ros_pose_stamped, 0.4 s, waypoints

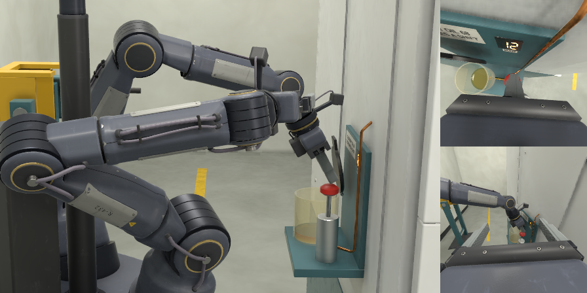R 223 -247 1300, 87 49 -7, 49 -86 12, 110. L 492 -175 1092, 37 -32 -87, -66 -75 0, 0. Camera -739 -1077 1542, 68 69 -25, 71 -70 1
right_pose: {position: {x: 0.2231, y: -0.2467, z: 1.2997}, orientation: {x: -0.695, y: -0.226, z: -0.669, w: 0.133}}
right_gripper: {position: 0.1100}
left_pose: {position: {x: 0.4921, y: -0.1754, z: 1.0915}, orientation: {x: 0.906, y: -0.339, z: 0.236, w: 0.091}}
left_gripper: {position: 0.0000}

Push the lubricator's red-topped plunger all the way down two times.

right_pose: {position: {x: 0.2224, y: -0.2462, z: 1.2999}, orientation: {x: -0.695, y: -0.227, z: -0.669, w: 0.133}}
left_pose: {position: {x: 0.4916, y: -0.1753, z: 1.0606}, orientation: {x: 0.905, y: -0.339, z: 0.238, w: 0.092}}
